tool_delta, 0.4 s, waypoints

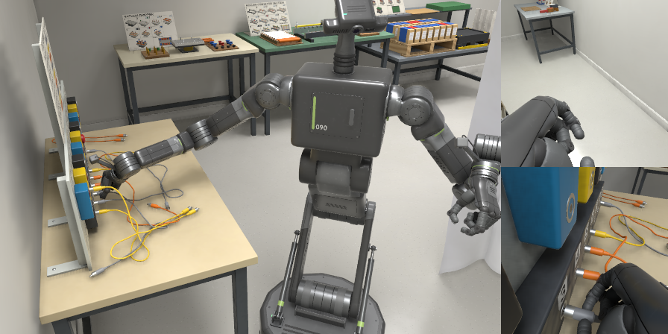R -554 837 1324, -49 86 -15, -29 0 96, 2, tips 16 34 106, 18 57 108, 7 45 63, -10 43 56, -22 42 51. L 486 644 848, -55 83 -11, -18 1 98, 12, tips 17 -28 106, 18 -67 108, 6 -43 74, -10 -40 66, -21 -39 60. Base. Camera 880, -1 48 88, 100 2 0

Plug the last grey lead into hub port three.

R507499503500500500498t504516491i504484490m500500500r500500500l501499501 L500500500500500500501t500500500i500500500m500500500r500500500l500500500 B500500500
